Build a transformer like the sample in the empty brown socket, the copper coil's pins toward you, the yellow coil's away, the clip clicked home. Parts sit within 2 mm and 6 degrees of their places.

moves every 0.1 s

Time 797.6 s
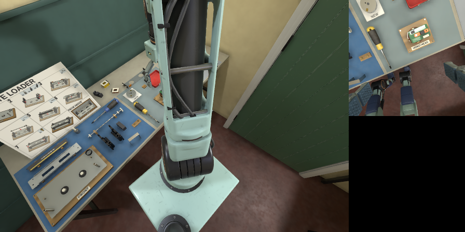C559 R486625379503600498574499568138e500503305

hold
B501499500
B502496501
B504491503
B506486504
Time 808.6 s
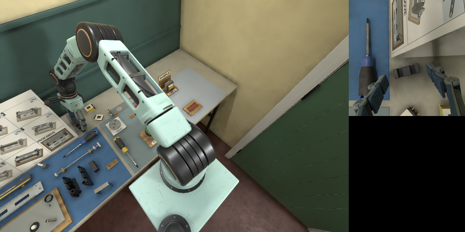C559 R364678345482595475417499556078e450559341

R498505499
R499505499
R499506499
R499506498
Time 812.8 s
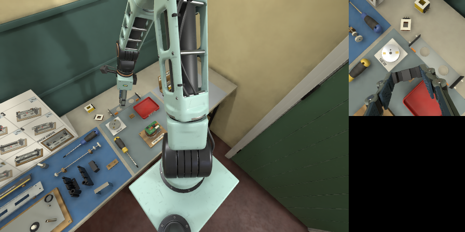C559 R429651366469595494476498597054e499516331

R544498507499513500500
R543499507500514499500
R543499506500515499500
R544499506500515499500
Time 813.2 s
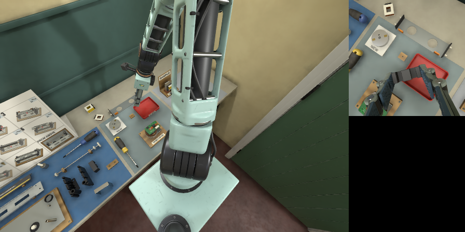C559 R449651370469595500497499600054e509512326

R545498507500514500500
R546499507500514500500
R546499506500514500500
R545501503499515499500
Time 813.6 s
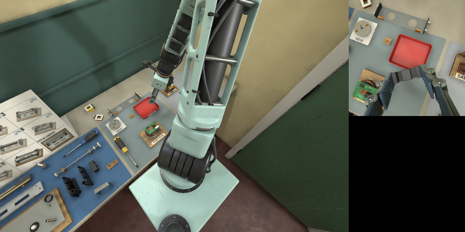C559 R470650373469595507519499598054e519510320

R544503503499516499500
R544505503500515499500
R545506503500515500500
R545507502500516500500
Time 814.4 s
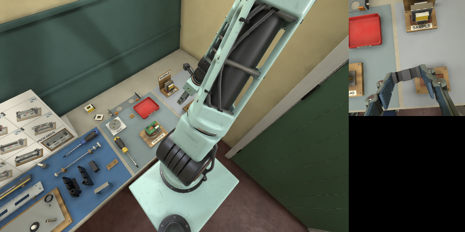C559 R514657377476595521564500577054e536512315

R541518506500512499500
R533525507500509499500
R525530508500506499500
R516528506
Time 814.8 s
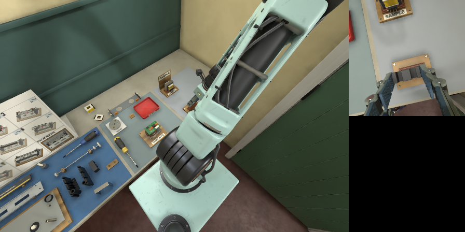C559 R527669380479595523573499569054e547520319

R509520504500501500500
R504510502
hold
hold
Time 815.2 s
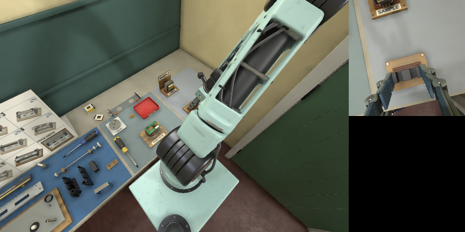C559 R529673381479595523573499568054e551525323

hold
R499502500
R499504501
R499505502
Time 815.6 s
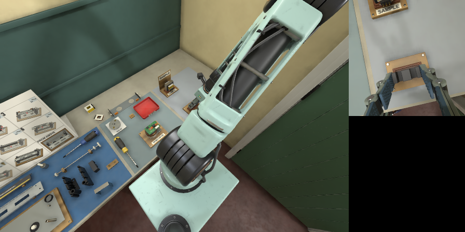C559 R529674381479595523573500569054e551526323

R500505502
R500505502
R500503501
R500501500
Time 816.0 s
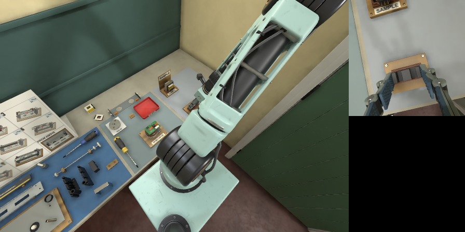C559 R529676381479595523573499568054e552527325

R500500500
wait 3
R500500500
R499502500
hold
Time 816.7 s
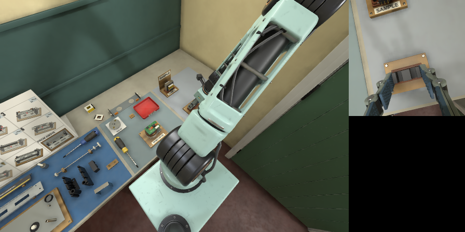C559 R528676381479595523573500568054e552528325

R500502500
R500503499
R500503499
R500503500
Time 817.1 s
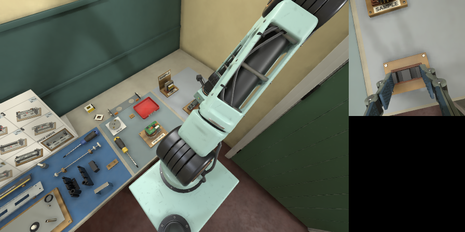C559 R528678381479595523573499568054e553529326

R500503500
R500502500
R500502500
R500500500
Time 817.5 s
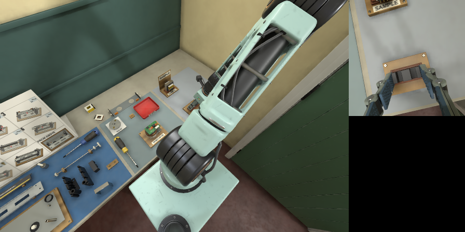C559 R528678382479595523573499568054e554530326

hold
hold
hold
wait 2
R500500500500500500515
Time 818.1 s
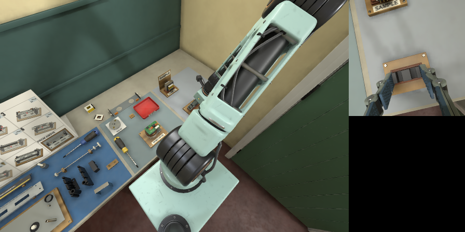C559 R528678381479595523573499568054e553530326

R500500500500500500513
hold
hold
hold
hold
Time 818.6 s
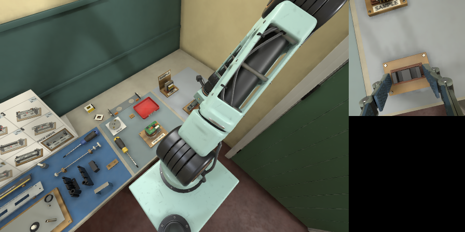C559 R528678381479595523573499568067e553530326

R500488499
R500475498499500499500
R497465497498503498500
R492460498497507497503
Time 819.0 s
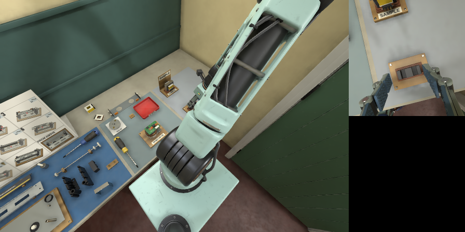C559 R528666380482596522575499566068e546521322

R484465498496512497500
R478474497496515497496
R475482497496517498500
R475485497496518498495
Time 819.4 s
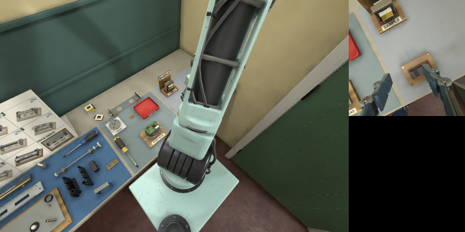C559 R519656378491598520589499547064e523509317

R474490496496517499500
R473493496497517499500
R472496497497518499500
R470498497497518499500
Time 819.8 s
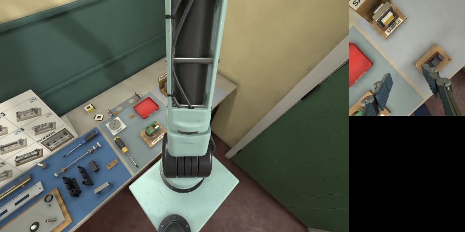C559 R508653376497599517598499521064e505506315

R470499498497517499500
R470499498497517500497
R467500497497518500500
R466501497497518500496
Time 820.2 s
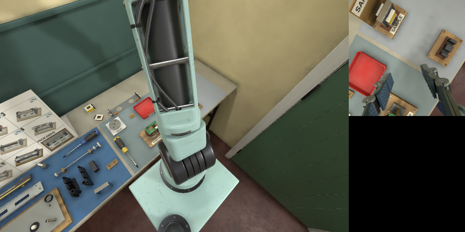C559 R495653373502599513600499494060e490507313

R464501496497518500500
R464501496498518501500
R465501496498517501500
R464501496498517501500
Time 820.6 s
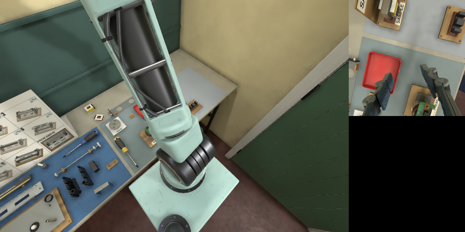C559 R479653370504600508595499468060e476509310

R463501497498518501500
R463500498498518501497
R462500497498518502500
R462501496498518502496
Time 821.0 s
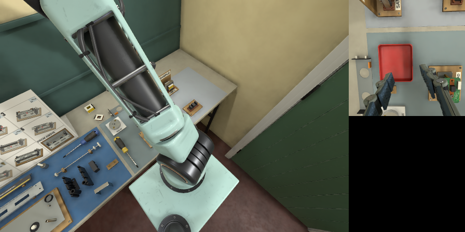C559 R463653368504600504582499443056e465513307

R461500497499518501500
R461500497499517501500
R460502496499517502500
R461503496499518502500
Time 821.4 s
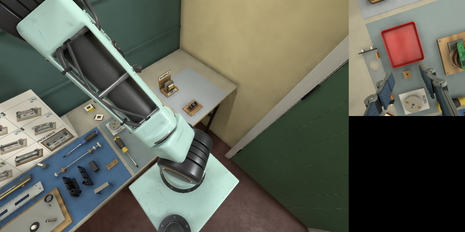C559 R445654365503600501564499423055e455519304

R459503495499518502500
R458503495499517502496
R456505496499517502500
R454509496499518503494
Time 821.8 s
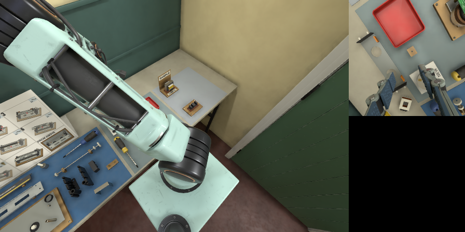C559 R428655362501600499544498410051e445526301

R454513496500518503500
R455515495500517502500
R456518495500517502500
R458522494500518502500
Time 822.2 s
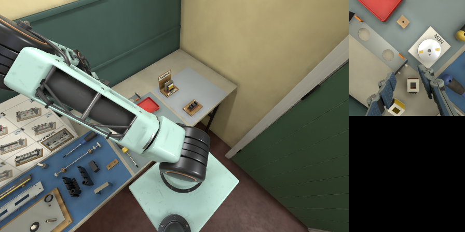C559 R405663359498600498515499401049e435537299

R466528492500517502500e479529494
R474532490500516502503
R486529493501512501500
R494523496501507501500
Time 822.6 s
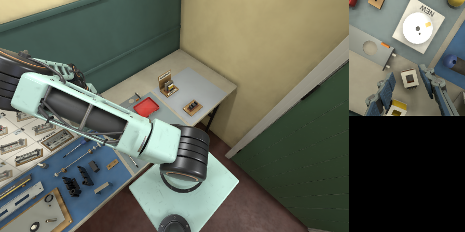C559 R395675355498600499495499400052e427549297

R498513499500503501496
hold
hold
hold
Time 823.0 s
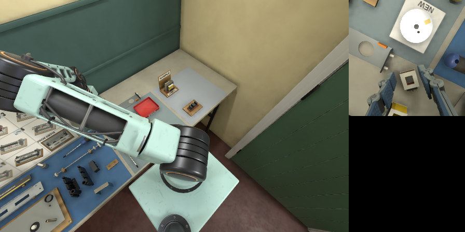C559 R394678355497600499492499400048e426551298

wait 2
R500501500
R499503500500499500503
R499506500500499500497
R500506500
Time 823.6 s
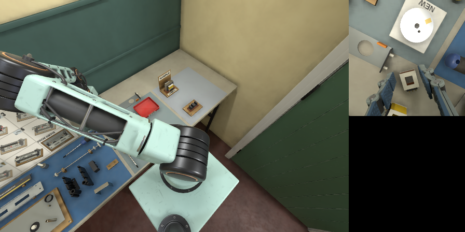C559 R394679355497600499493499400051e426552298

R500506500
R500506500
R500506500
R500506501
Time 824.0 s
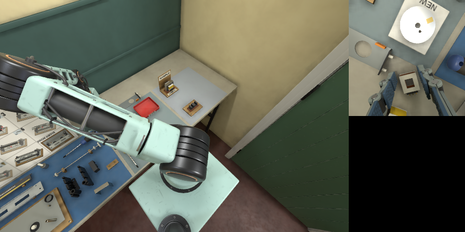C559 R394682355497600499493499400045e425553299

R500505501
R500505501
R500505500
R500506500
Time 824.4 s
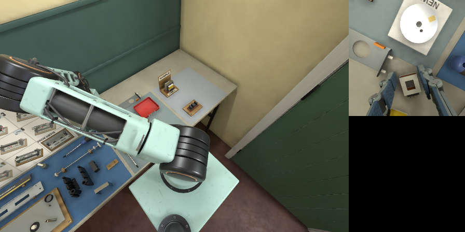C559 R394684355497600499493499400045e425555300

R500505500
hold
R500500500
hold
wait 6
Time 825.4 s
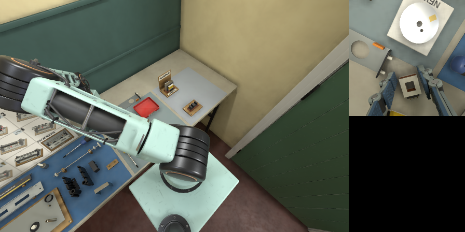C559 R394685355497600499493499400045e425556300

R500499500
R500499500500500500482
hold
hold
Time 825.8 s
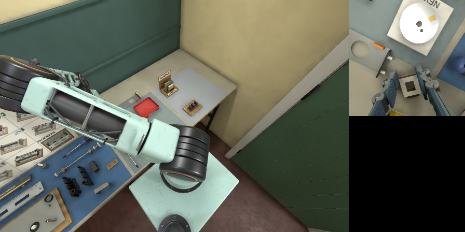C559 R394685355497600499493499400036e425555300

hold
hold
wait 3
R500489500
R501477500501498500500
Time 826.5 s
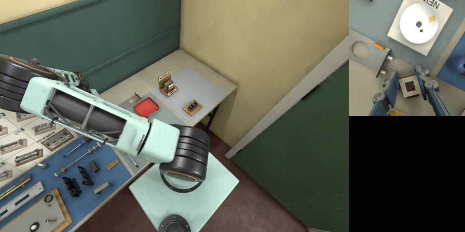C559 R394685355497600499493499400035e425554299

R505465501500495500500
R510459503500493500500
R520461505500490500500
R531467504499487499500
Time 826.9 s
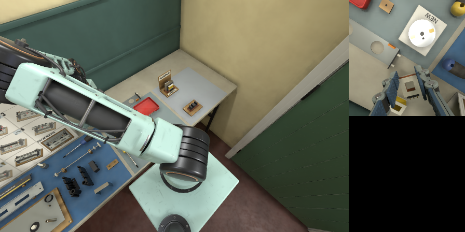C559 R399667357496600500504500400035e431541297

R537474505499485499500
R539478506500484499500
R541483507500483500500
R542487507500483500500
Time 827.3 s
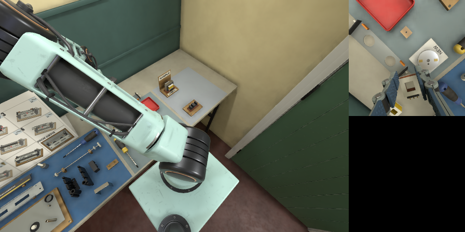C559 R414658359496600499525500403035e442529300

R542491506499483499500
R540495506500482499500
R537498506500482499500
R536498506500482499500
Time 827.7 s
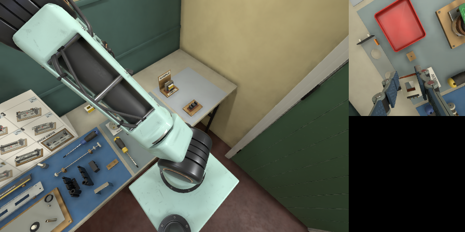C559 R433655363497600498550500414035e451521304

R536499506500482500500
R535499506500482500500
R535499507500482500500
R534499506499482499500
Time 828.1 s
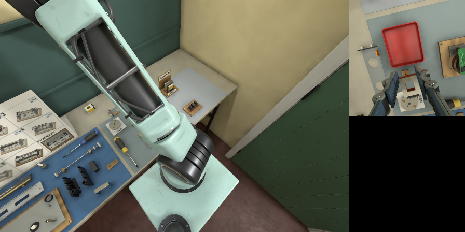C559 R449654367498600497572500431035e461517310

R534499505500482499500
R532500504500482500500
R531500504500482500500
R531500504500482499500
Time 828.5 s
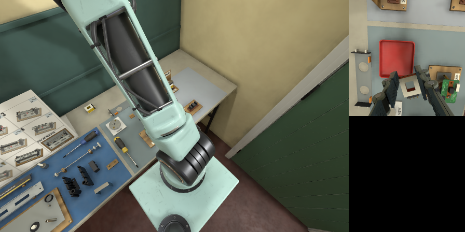C559 R466654370499600497590499457035e469514314

R531499504500482500500
R530499505500482500500
R531499505500482500500
R531499505499482499500
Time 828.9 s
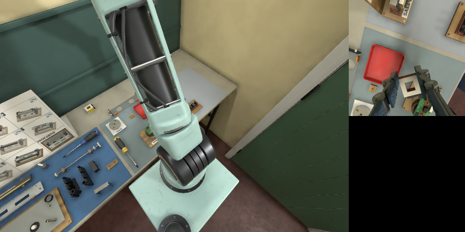C559 R480654373500600497599499483035e478512317

R532499505500482499500
R532500505500482500500
R533500505500483500500e516500507
R533500506500482500500
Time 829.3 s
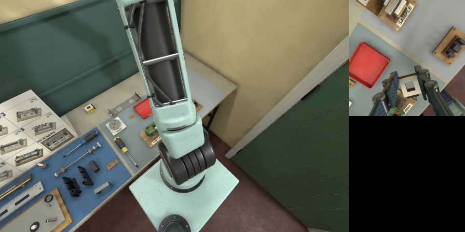C559 R494654377501600497599499510035e486512321

R532501505500482500500
R532502505500482499500
R531505505500482499500
R531508506500482500500
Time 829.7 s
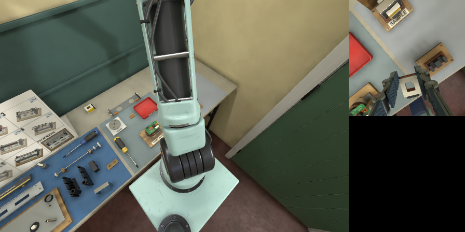C559 R508655380503600497593499538035e494513325

R531512507500482500500
R530515507500482500500
R527522507500483500500
R524528508501486500500
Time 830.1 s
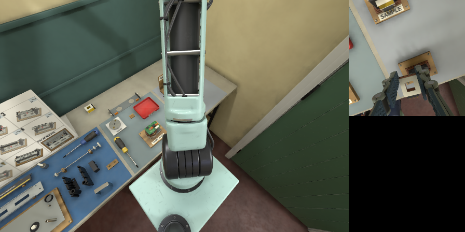C559 R520662384503600497579500561035e503517333

R516527506501491500500
R508521504501495499500
R503511501
R500503500500500500500
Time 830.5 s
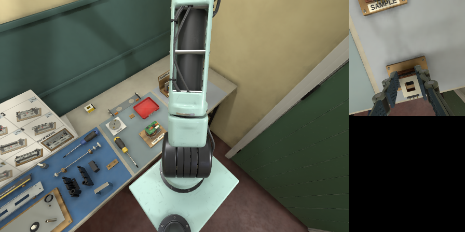C559 R524671386503600498573499569035e507523339

hold
R500500500
hold
R500501500
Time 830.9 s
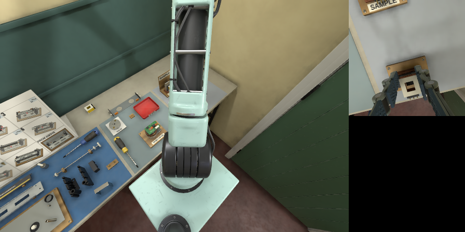C559 R524671386503600498573499568035e508523339

R499502501
R499503501500499500500
R499504500
R500503500
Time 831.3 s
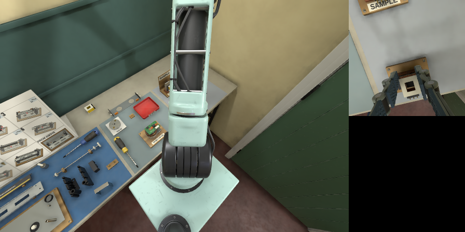C559 R524673386503600498572499569035e508524340

R500502500
hold
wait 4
R499500499
hold
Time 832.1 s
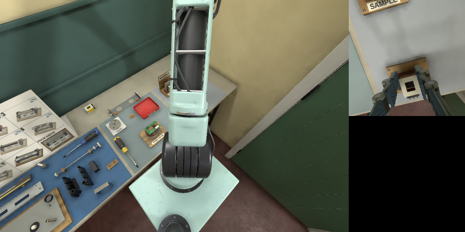C559 R524673386503600498572499569035e508524341

hold
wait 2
R501501500
hold
R500501501
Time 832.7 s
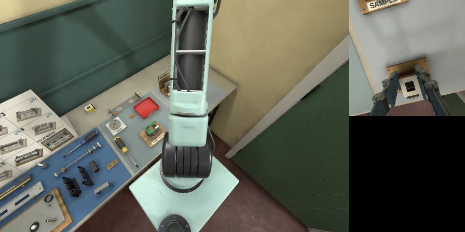C559 R524674386503600498572499569035e508525341

hold
R500501500
hold
R500501499
hold
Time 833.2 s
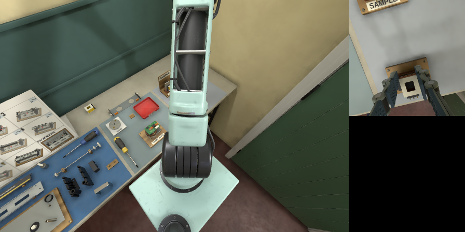C559 R524674386503600498572499569035e508525341

R500501500
hold
R501501500
hold
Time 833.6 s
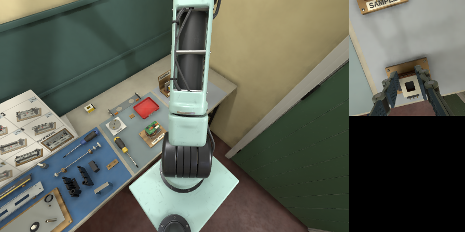C559 R524674386503600498572499569035e508525341

hold
R500500500
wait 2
R500501500
R500502500
R500502501
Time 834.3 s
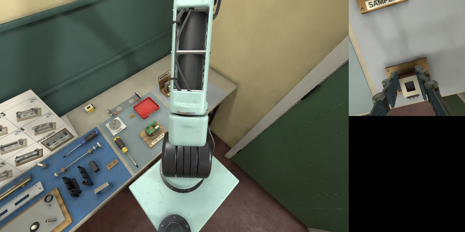C559 R524675386503600498572499569035e508526342

R500502501
R500503500
R500503500
R500503500
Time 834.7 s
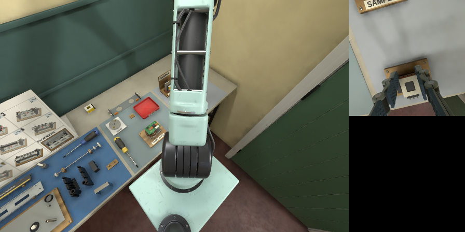C559 R524676386503600498572499569035e509526343

R500503500
R500503500
R500503500
R500502500
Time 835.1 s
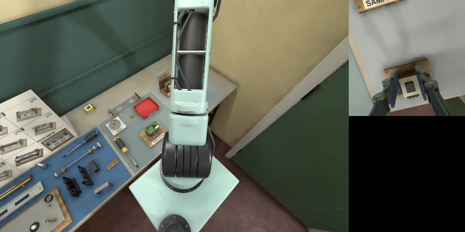C559 R524678386503600498572499569035e509527343

R500502500
R500502500
R500502499
R500500500
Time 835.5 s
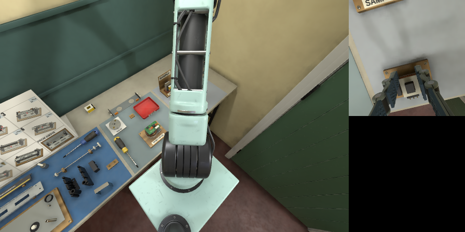C559 R524678386503600498572499569035e509528344

hold
hold
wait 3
R500500500500500500514
R500500500500500500511
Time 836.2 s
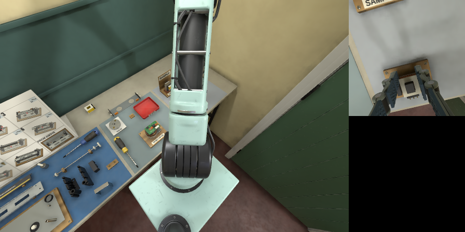C559 R524678386503600498572499569036e509528344

hold
hold
hold
hold
R500489500
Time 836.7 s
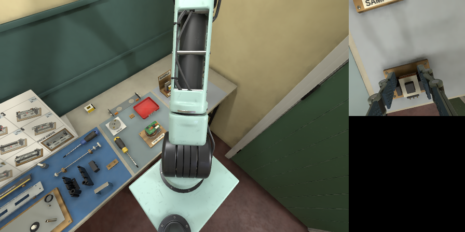C559 R524678386503600498572499569047e509528344

R498476501500501500500
R492464501500504500505
R484459500500507500504
R471464498500510500500
